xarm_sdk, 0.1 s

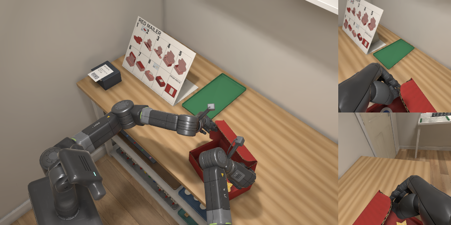R 670 -107 992, 58 34 -74, 27 -94 -22, 0, tips 16 39 124, 21 53 125, 4 52 124, -12 49 120, -27 50 109. L 669 116 992, 59 -34 -74, -26 -94 22, 0, tips 16 -39 125, 21 -52 126, 4 -52 124, -12 -50 121, -27 -49 109. Base. Camera 148 -468 2045, 30 55 -78, 88 -48 -1
right.set_servo_cartesian([669.5, -107.5, 991.8, -163.7, -39.3, 5.4])
right.set_gripper_position(0)
right.move_thumb(16.0, 38.8, 123.6)
right.move_index(21.2, 52.6, 125.4)
right.move_middle(4.0, 51.6, 123.6)
right.move_ring(-12.0, 48.6, 120.5)
right.move_little(-27.4, 49.7, 109.4)
left.set_servo_cartesian([669.1, 115.7, 991.6, 163.3, -39.6, -4.7])
left.set_gripper_position(0)
left.move_thumb(16.2, -39.3, 124.6)
left.move_index(21.3, -52.2, 126.2)
left.move_middle(3.8, -51.9, 124.4)
left.move_ring(-11.8, -49.7, 120.9)
left.move_little(-27.2, -48.7, 109.2)
base.move(0.0, 0.0, 0.0)

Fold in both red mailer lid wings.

right.set_servo_cartesian([663.5, -101.9, 988.2, -163.0, -42.1, 5.9])
right.move_thumb(19.2, 69.0, 108.3)
right.move_index(19.2, 32.3, 115.3)
right.move_middle(4.2, 45.4, 120.4)
right.move_ring(-11.8, 47.1, 119.7)
right.move_little(-27.1, 50.3, 109.3)
left.set_servo_cartesian([663.6, 111.3, 986.9, 163.2, -42.3, -5.6])
left.move_thumb(21.0, -73.4, 106.6)
left.move_index(18.8, -29.8, 116.1)
left.move_middle(4.8, -46.9, 122.4)
left.move_ring(-11.3, -46.1, 119.2)
left.move_little(-27.1, -48.7, 109.2)
base.move(-0.1, -0.1, 0.0)
